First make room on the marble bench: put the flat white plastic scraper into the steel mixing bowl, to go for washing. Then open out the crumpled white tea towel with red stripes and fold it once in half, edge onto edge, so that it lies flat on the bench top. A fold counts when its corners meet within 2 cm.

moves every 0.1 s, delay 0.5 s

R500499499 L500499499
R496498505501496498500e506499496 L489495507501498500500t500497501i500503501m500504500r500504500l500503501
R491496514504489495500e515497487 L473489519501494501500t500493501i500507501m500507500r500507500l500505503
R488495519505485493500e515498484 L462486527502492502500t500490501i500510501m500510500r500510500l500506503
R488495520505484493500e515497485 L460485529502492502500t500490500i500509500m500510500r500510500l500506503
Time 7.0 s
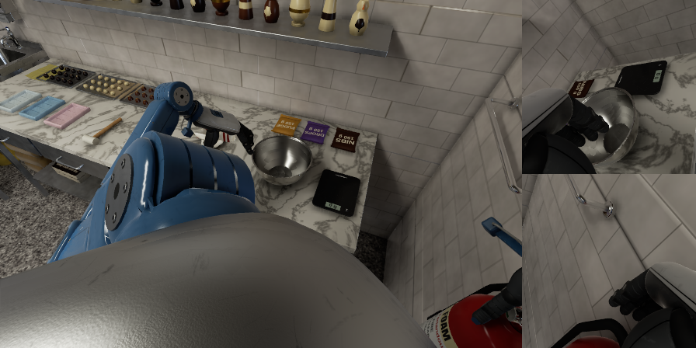C548 R622634291500600501592500538136t521485675i530648677m506649678r482650673l460647646e574654204 L472658418500600500407500462136t521515675i530352677m506351678r482350673l460353646e403635316

R488495521506484493500e519495482 L460485529502491502500t500491500i500509500m500510500r500510500l501506503
R489496521507484493500e524492479 L461484529503491503500t500490500i500509500m500510500r500510500l500503502
R487497520507484493500e524491478 L461485529503492503500t500490500i500510500m500510500r500510500l500505502
R484497518508484494500e523491478 L461485529503492503500t500489500i500510500m500511500r500510500l500507503
R479498517509485495500e522490476 L460485529503491503500t500489500i500510500m500511500r500510500l500508502
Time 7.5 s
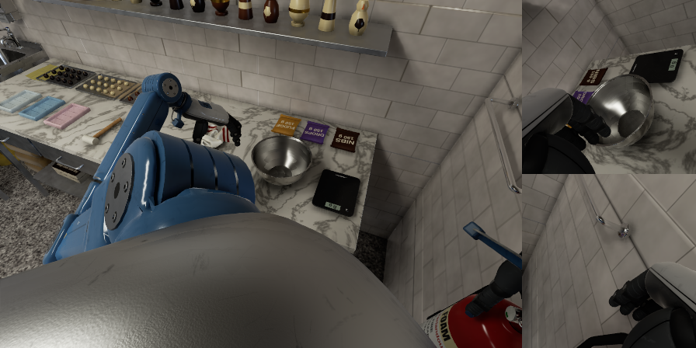C548 R618633299507600505584491553136t521485675i530648677m506649678r482650673l460647646e579653200 L461654428499600502411499454124t522506677i530362678m506360678r482360673l461361650e401633319

R474499516510485496500e513495477 L460484530503491503500t500489500i500510500m500510500r500510500l500509501
R472499515511484496500 L460485530503491503500t500490500i500510500m500510500r500511500l500508500
R470500515511484497500 L460485529503492503500t500490500i500511500m500510500r500511500l499507499
R471499515511485497500 L460485529503492504500t500491500i500511500m500511500r500511500l499507499
R471499515511485496500 L461485529503491504500t500491500i500511500m500511500r500510500l500508500
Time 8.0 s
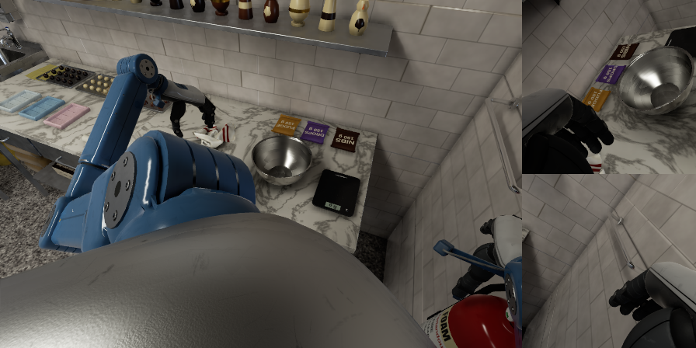C548 R612631311518597519563474573136t521485675i530649677m506649678r482650673l460647646e591649189 L439647444495600504420498441090t522489677i530378678m506378678r482377673l461371654e398626326

R473500514511485496500 L461485530504491503500t500492500i500506500m500505500r500505500l500509500
R474500514510486497500 L461484530504492503500t500498500i500504500m500504500r500504500l500505500
R479499511509488498500 L461484529503492504500t500497500r500502500l500504500
R485500507507492499500 L461484529503491504500t500498499i500503499l500504500
R492500502504495500500 L460485529504491504500t500492498i500505498m500503499
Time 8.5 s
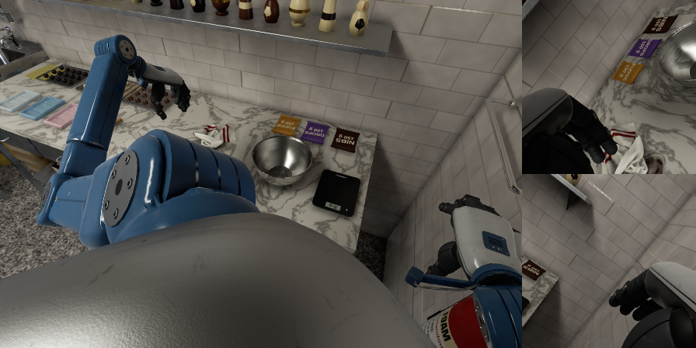C548 R597630322518590540538456581136t521485675i530649677m506649678r482650673l460647646e594649179 L418640461490599506430497429057t522473677i530396678m506395678r482395673l461387655e397617336

R496499500502498500500 L460485529504491504500t500499500i500499500m500499500
L460484529504491504500m500499500
L461484530504492504500
L462485529503492504500
L464485527503492504500
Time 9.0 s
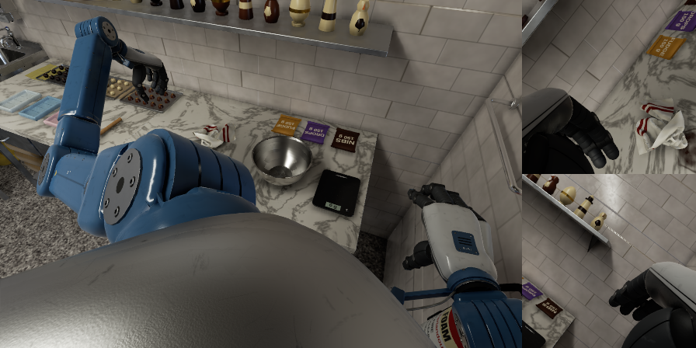C548 R586631329513582555519443580136t521485675i530649677m506649678r482650673l460647646e593650174 L397632478486599507443498418043t522466676i530403678m506401678r482400673l461396655e396607347

L471488521503493504500
L480491513503495504500
L488494506
hold
hold
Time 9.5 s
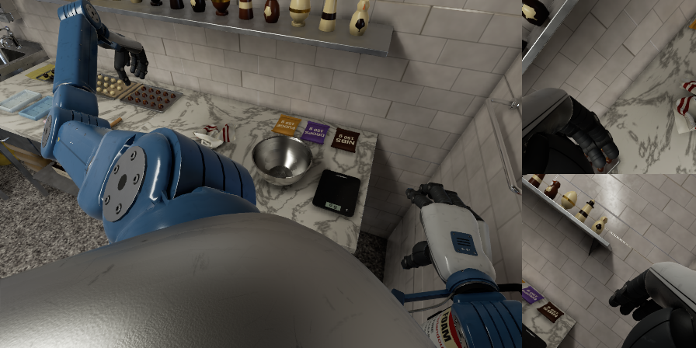C548 R586630329513582556518443580136t521485675i530649677m506649678r482650673l460647646e593650173 L376625495482598508456499410044t521466676i530401678m506401678r482400673l461397655e399592361

hold
hold
hold
L499498498
R499498498 L499497497
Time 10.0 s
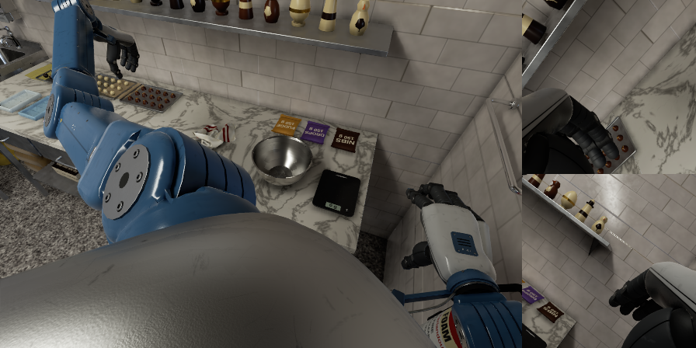C548 R586630329513582556518443580136t521485675i530649677m506649678r482650673l460647646e593650173 L369623501478597509461499408044t521466676i530401678m506401678r482400673l461397655e402584368

L499497496
R499498497
L499498498
hold
hold
R499501499 L500500498
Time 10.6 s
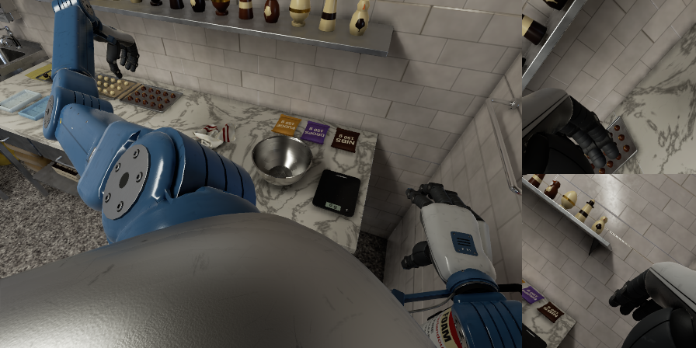C548 R586630329513582556518443580136t521485675i530649677m506649678r482650673l460647646e593650173 L369622501477597509461500408044t521466676i530401678m506401678r482400673l461397655e402584367

R499505499e503504504 L500504498e501503503
R499509498e503509504 L499508497e501508503
R500512498e501514505 L499512497e502512504
R499515498e500517505 L500515498e503515504
R499520498e500520504 L500520498e503518504
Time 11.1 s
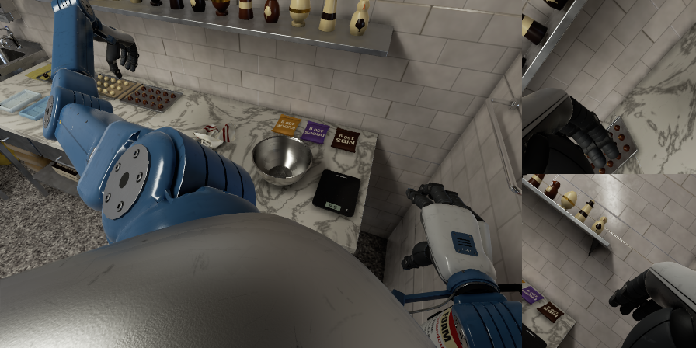C548 R586630329513582556518443580136t521485675i530649677m506649678r482650673l460647646e593650173 L368622501477597509461500408044t521466676i530401678m506401678r482400673l461397655e402584367

R500523499e498522503 L499522498e503520504
R500525499e497523502 L499525498e504521504
R499524498e498522502 L500524498e503521504
R499521498e499521503 L500520498e503519503
R499519498e499520504 L499517498e503517504
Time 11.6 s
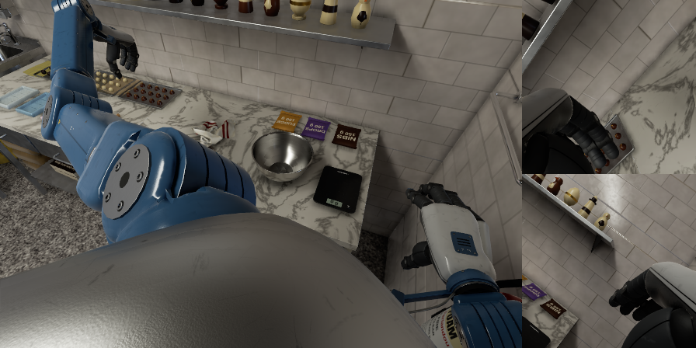C548 R586630329513582556518443580136t521485675i530649677m506649678r482650673l460647646e594648173 L368622501477597509461500408044t521466676i530401678m506401678r482400673l461397655e401583367

R499519498e499520504 L499518498e503517504
R499518498e500520504 L500518498e503518504
R500519499e500520504 L500519498e503518504
R500519499e500520504 L499518498e502518504
R499520498e499521504 L499519498e502518503
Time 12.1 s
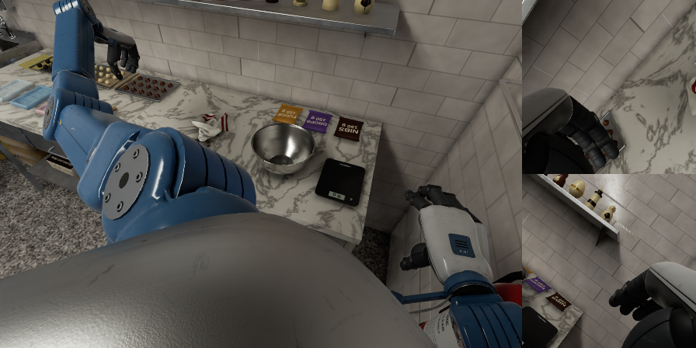C548 R586632329513582556518443580136t521485675i530649677m506649678r482650673l460647646e593649172 L368624501477597509461500408044t521466676i530401678m506401678r482400673l461397655e402584367

R499519498e500521504 L500519498e503518504
R500518498e500521505 L500518498e503518504
R500519499e500521504 L500519498e503519504
R499520499e500521504 L500519498e503519504
R499521499e499521504 L499520498e503519504
